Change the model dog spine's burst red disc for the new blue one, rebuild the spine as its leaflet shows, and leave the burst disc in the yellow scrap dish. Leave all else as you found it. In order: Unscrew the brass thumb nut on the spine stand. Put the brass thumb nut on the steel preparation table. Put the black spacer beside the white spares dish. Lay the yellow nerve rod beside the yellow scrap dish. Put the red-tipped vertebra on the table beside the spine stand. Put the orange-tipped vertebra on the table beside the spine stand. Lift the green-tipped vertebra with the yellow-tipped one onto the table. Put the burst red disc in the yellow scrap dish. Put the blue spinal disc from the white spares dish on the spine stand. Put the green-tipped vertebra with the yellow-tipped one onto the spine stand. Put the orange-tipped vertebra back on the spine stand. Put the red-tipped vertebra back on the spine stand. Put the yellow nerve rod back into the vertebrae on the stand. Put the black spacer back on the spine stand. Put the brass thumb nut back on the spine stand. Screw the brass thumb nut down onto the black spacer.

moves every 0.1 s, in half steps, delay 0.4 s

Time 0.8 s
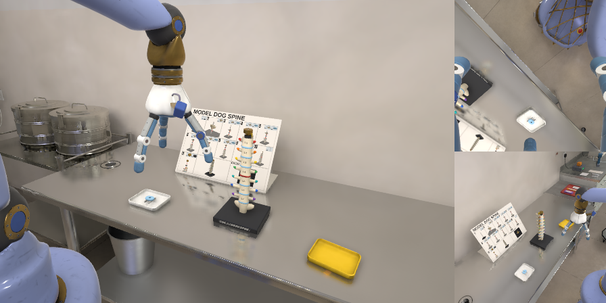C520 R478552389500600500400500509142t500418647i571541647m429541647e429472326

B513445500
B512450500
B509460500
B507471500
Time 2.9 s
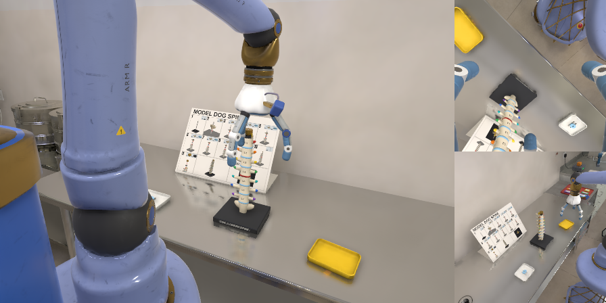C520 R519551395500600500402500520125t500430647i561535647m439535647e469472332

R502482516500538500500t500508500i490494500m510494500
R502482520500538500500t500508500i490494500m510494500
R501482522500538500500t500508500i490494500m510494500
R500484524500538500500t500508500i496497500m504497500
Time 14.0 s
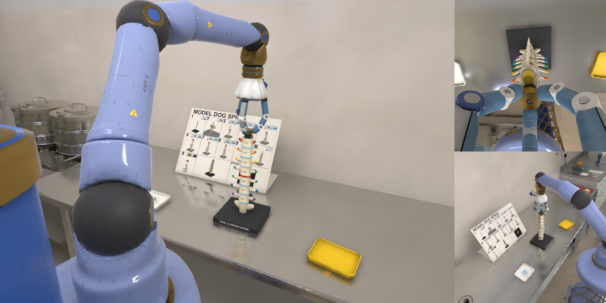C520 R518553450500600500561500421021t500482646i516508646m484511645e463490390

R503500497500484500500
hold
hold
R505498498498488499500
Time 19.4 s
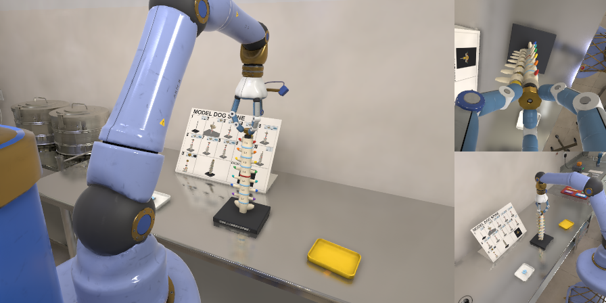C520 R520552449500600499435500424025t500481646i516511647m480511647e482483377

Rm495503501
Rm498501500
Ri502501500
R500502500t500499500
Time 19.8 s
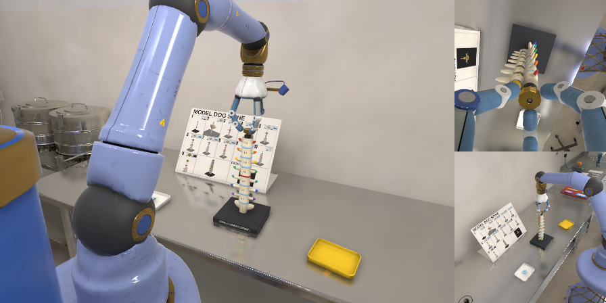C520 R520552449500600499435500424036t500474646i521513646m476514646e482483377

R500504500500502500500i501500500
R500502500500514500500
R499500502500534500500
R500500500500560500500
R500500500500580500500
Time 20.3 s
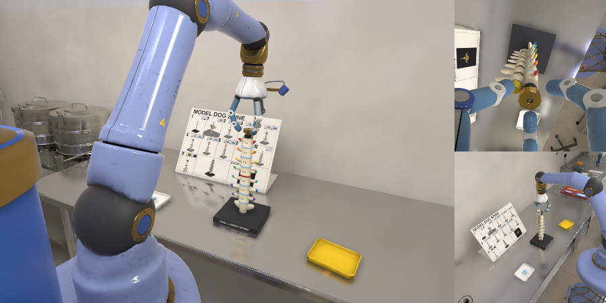C520 R520552449500600499435500424043t500470647i525515647m474515646e482484377

R500500500500596500500
R500500500500602500500
R500500500500606500500
R500498500500606500500
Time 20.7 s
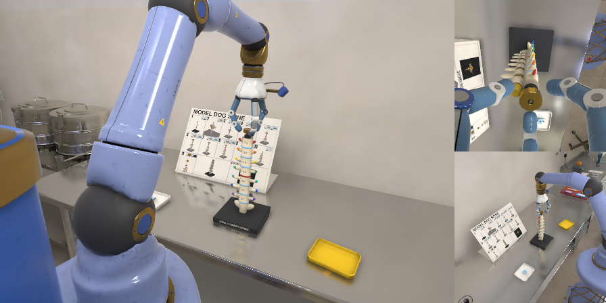C520 R520553449500600499419500441044t500470647i526515647m474515646e481484377

R500498500500608500500
R500500500500608500500
R500500500500608500500
R500500500500608500500e482504512
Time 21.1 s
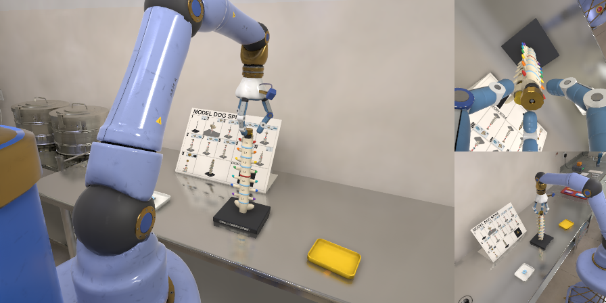C520 R520553449500600500400500510044t500470647i526515647m474515646e479484378

R500500500500608500500
R500502500500608500500
R501500498500608500500
R500500500500608500500
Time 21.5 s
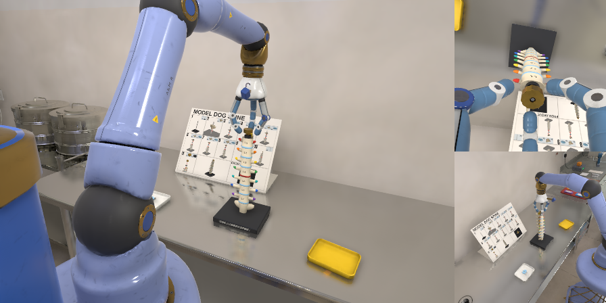C520 R520553448500600500436500577044t500470647i526515647m474515646e477484380

R500500500500608500500
R502500501500606500500
R500500500500608500500
R498500499500608500500
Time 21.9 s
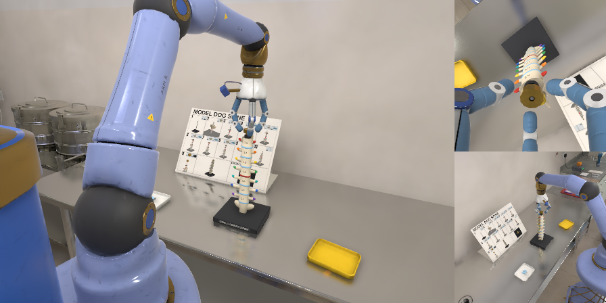C520 R520553448500600500509500600044t500470647i526515647m474515646e473485382

R501498498500608500500e481508514
R501498498500608500500
R500500500500606500500
R500500500500608500500
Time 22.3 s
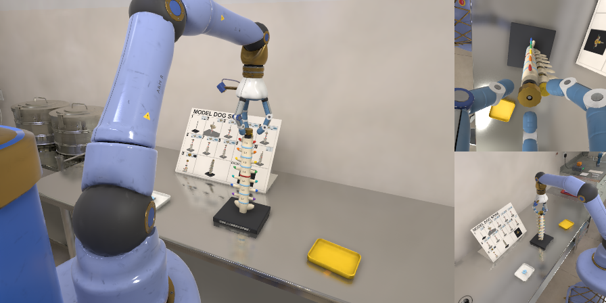C520 R519553448500600500582500557044t500470647i526515647m474515646e470486384

R500500500500608500500
R500500500500608500500
R500500500500608500500
R500500500500608500500e476514520
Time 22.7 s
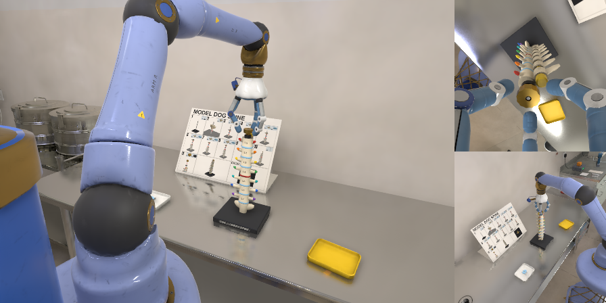C520 R519553449500600500600500493044t500470647i526515647m474515646e467487387

R498500499500608500500
R500500500498606499500
R501500498498602499500
R500500500500592500500
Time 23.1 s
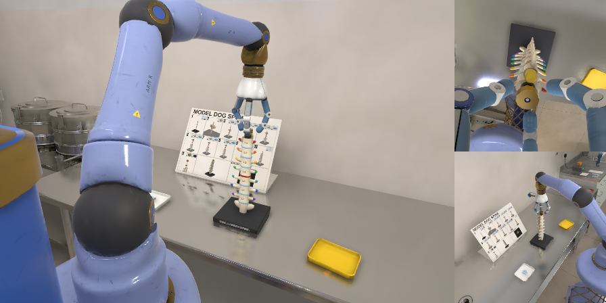C520 R519553449500600500566500425044t500470647i526515647m474515646e464489389

R500500500500572500500
R500500500500548500500
R500500500500524500500
R500500500500508500500
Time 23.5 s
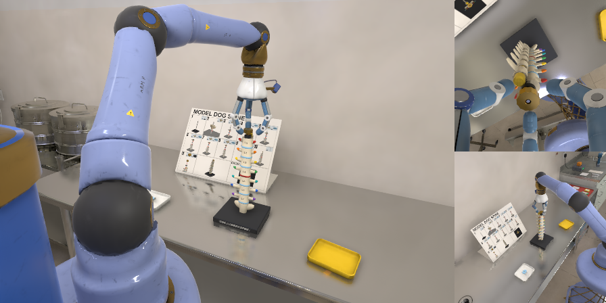C520 R519553449500600499487499401044t500470647i526515647m474515646e459493394

hold
hold
Rt500503500i498498500m502499500
Rt500505500i496497500m504498500
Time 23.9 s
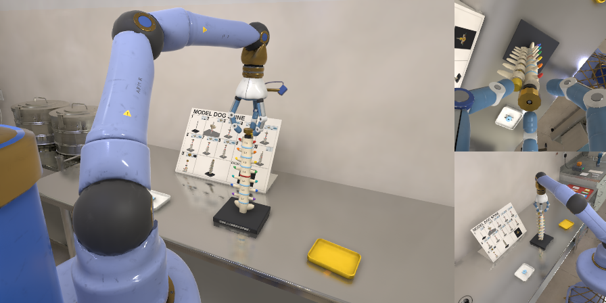C520 R519553449500600500458500409044t500470647i526515647m474515646e458494395

Ri496497500
Rt500505500i495498500m504498500
Rt500505500i495498500m504498500
Rt500505500i495498500m504498500
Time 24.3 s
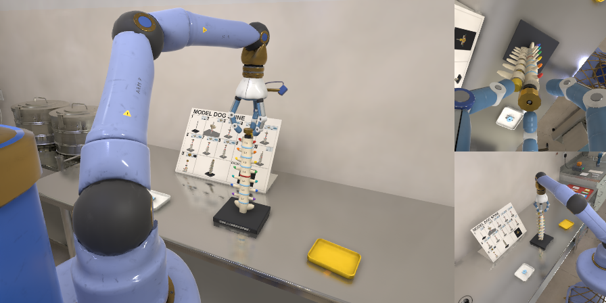C520 R520553449500600500458500409041t500472646i525514647m475514646e458494395

Rt500505500i496497500m504498500
Rt500505500i496497500m499500500
Rt500499500i496497500m499500500
Rt500501499i499499499m502499499
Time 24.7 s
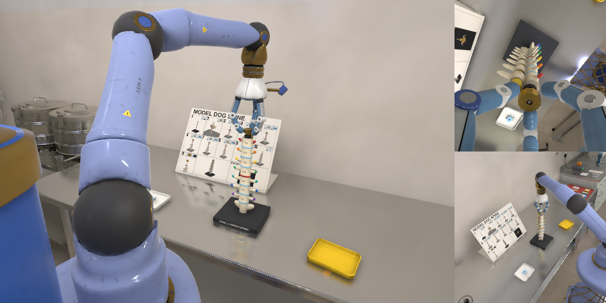C520 R520553449500600500458500409029t500478646i519511647m479512647e458494395

Rt500506497i494497496m509495496
Rt500511496i490494494m514492494
Ri489494494
R500498500500498500500t500510496m513492494
R500498500500488500500i489494495m513491494
R500498500500474500500
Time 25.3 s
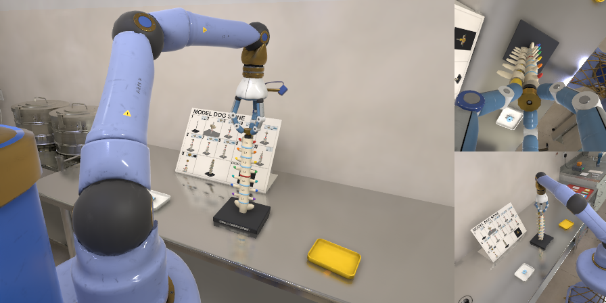C520 R520553449500600500458500409023t500481646i515509646m481512646e458494395

R498498499500456500500i489493494
R498498499500440500500t500511495i489493494m514491493
R498498499500424500500i488493494
R501498498500412500500t500513494i486493493m516490492
R501498498500408500500t500514494i485492492e510490487
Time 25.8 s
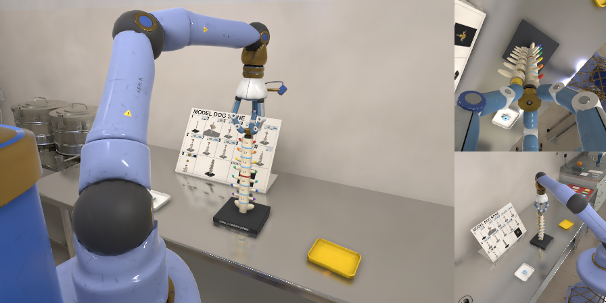C520 R520553450500600500466500406022t500482646i514509646m481511646e459494395

R499498497500408500500i486493492m517490491
R499498497500408500500
R500498496500408500500
R500498496500408500500
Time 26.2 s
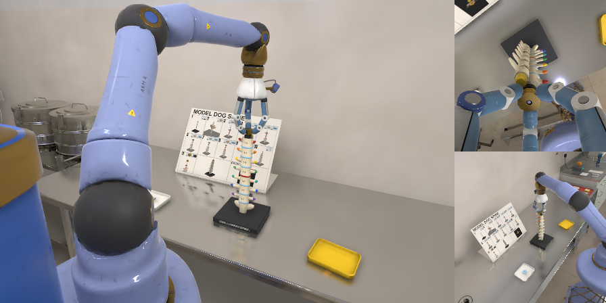C520 R519553450500600500525500403022t500482647i514508646m481511646e462491392

R500498496500408500500
R502498496500408500500
R502498494500408500500
R502498494500408500500
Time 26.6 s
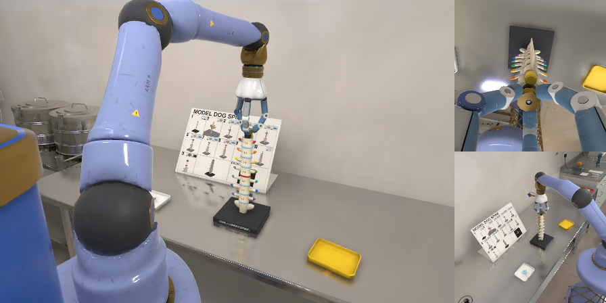C520 R519553450500600500574500433022t500481647i514507646m481510646e464489389

R502498494500408500500t500514493m515490492
R504498495500408500500
R505498493500408500500
R506496496501408498500e508498492
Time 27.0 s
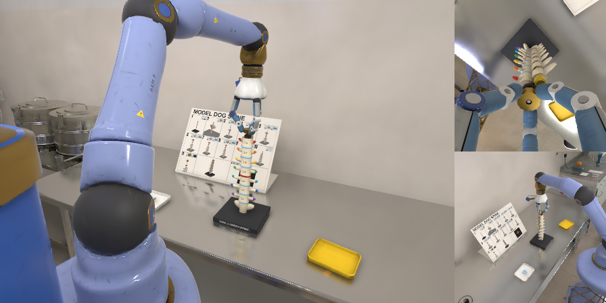C520 R518553449500600500600500492022t500481647i515507646m482511646e467487386

R506496496501408498500
R505496498498406499500i484494492m514488492
R506496496498408499500
R505498498500408500500
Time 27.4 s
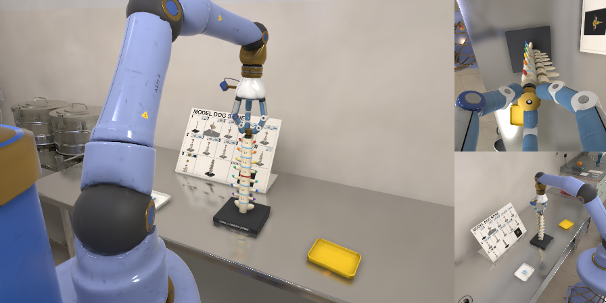C520 R518553449500600501583500556022t500482647i515507646m482511646e470486384

R505498498500408500500
R507496499500410500500
R506496501501410498500
R506496501501408498500
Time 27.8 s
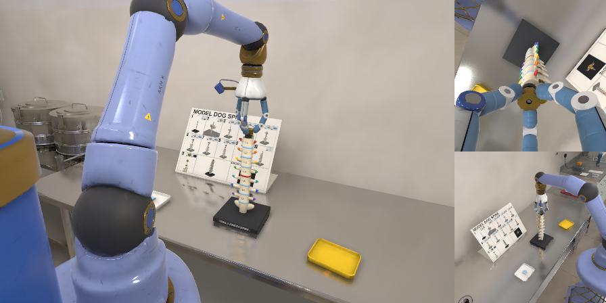C520 R518553448500600500531500595022t500481647i515508646m481510646e472485382

R506496501500408500500
R508496501500408500500
R506496501502408501500
R506496501503408499500
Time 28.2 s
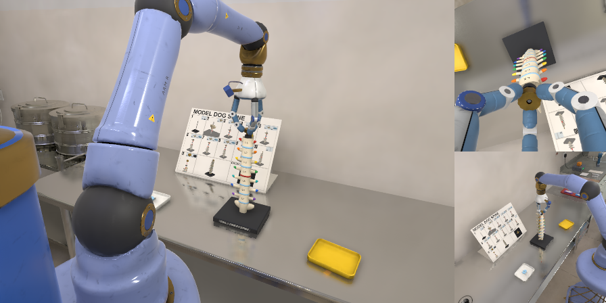C520 R519553448500600500466500594022t500481646i515508646m481510646e475484380

R506496502501408498500
R504496502501406498500i485491492
R504496502500408500500
R504496502500408500500
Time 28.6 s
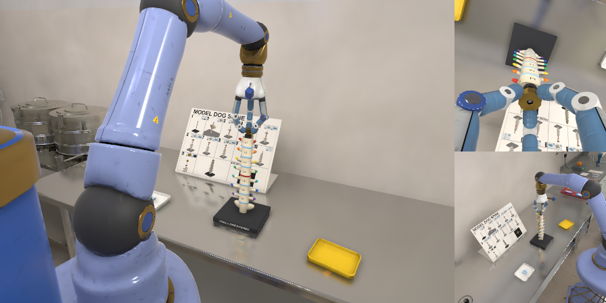C520 R520552448499600500411499546022t500482646i514509646m481511646e478484379

R503496503500410500500e505500498
R501496503503418499500
R501496503503428499500
R501496503502446501500i486491492m516488491
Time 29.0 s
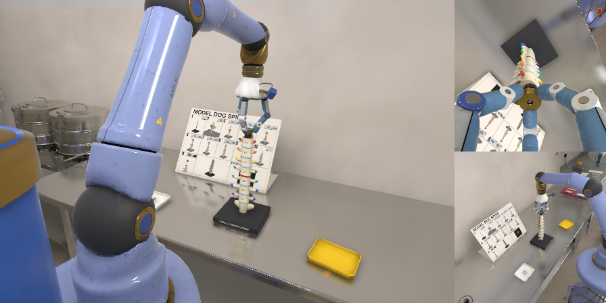C520 R520552448499600499401499490022t500482646i514509646m481511647e480484378

R501496503500462500500
R501496503500480500500
hold
R499496502
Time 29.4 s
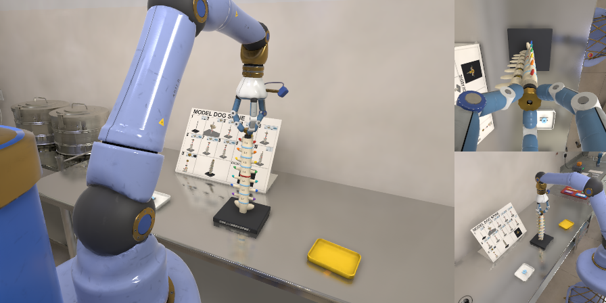C520 R520552449500600499427500432022t500482646i514509646m480511647e482484377

hold
Rt500510496i490493495m513492494
Rt500503498i496498498m504497498
Rt500499500i500501500m499500500
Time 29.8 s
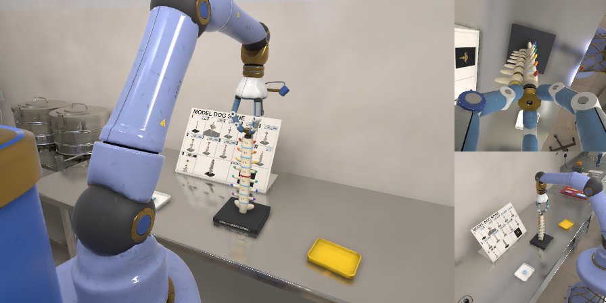C520 R520552449500600499436499423022t500482646i514508646m480511647e482484377

Rt500499500i501501500m499500500
Rt500498500i501501500m499500500
Rt500498500i501501500m498501500
Rt500494500i506503499m495502500
